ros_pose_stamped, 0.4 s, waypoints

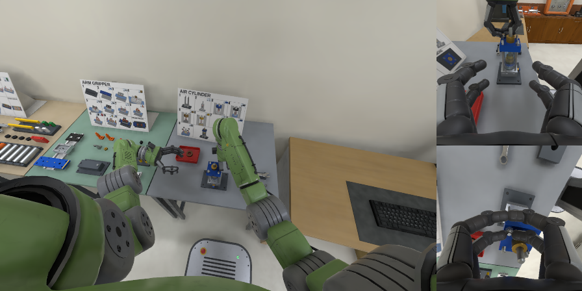R 487 41 151, 0 0 -100, -97 -26 0, 0, tips 18 -7 130, 18 4 129, -18 11 131, -18 -12 131. L 461 259 160, 0 -97 -26, -100 0 0, 72, tips 18 44 147, 18 -44 147, -18 -43 147, -18 44 146. Base. Camera 106 13 828, 58 8 -81, 14 -99 0
right_pose: {position: {x: 0.4866, y: 0.0406, z: 0.1506}, orientation: {x: -0.792, y: 0.610, z: 0.000, w: 0.001}}
right_gripper: {position: 0.0000}
right_thumb: {thumb_x: 0.0182, thumb_y: -0.0066, thumb_z: 0.1295}
right_index: {index_x: 0.0184, index_y: 0.0041, index_z: 0.1295}
right_middle: {middle_x: -0.0184, middle_y: 0.0112, middle_z: 0.1312}
right_ring: {ring_x: -0.0184, ring_y: -0.0122, ring_z: 0.1310}
left_pose: {position: {x: 0.4610, y: 0.2586, z: 0.1598}, orientation: {x: 0.560, y: -0.561, z: 0.431, w: 0.431}}
left_gripper: {position: 0.0722}
left_thumb: {thumb_x: 0.0184, thumb_y: 0.0440, thumb_z: 0.1466}
left_index: {index_x: 0.0184, index_y: -0.0442, index_z: 0.1467}
left_middle: {middle_x: -0.0184, middle_y: -0.0434, middle_z: 0.1469}
left_ring: {ring_x: -0.0184, ring_y: 0.0443, ring_z: 0.1464}
base: {forward: 0.0000, left: 0.0000, turn_left: 0.000}

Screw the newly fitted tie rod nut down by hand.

right_pose: {position: {x: 0.4867, y: 0.0408, z: 0.1500}, orientation: {x: -0.793, y: 0.610, z: -0.001, w: 0.000}}
right_gripper: {position: 0.0146}
right_thumb: {thumb_x: 0.0182, thumb_y: -0.0153, thumb_z: 0.1306}
right_index: {index_x: 0.0184, index_y: 0.0147, index_z: 0.1304}
right_middle: {middle_x: -0.0184, middle_y: 0.0163, middle_z: 0.1301}
right_ring: {ring_x: -0.0184, ring_y: -0.0159, ring_z: 0.1300}
left_pose: {position: {x: 0.4611, y: 0.2587, z: 0.1596}, orientation: {x: 0.560, y: -0.560, z: 0.431, w: 0.431}}
left_gripper: {position: 0.0719}
left_thumb: {thumb_x: 0.0184, thumb_y: 0.0439, thumb_z: 0.1466}
left_index: {index_x: 0.0184, index_y: -0.0443, index_z: 0.1467}
left_middle: {middle_x: -0.0184, middle_y: -0.0437, middle_z: 0.1469}
left_ring: {ring_x: -0.0184, ring_y: 0.0439, ring_z: 0.1472}
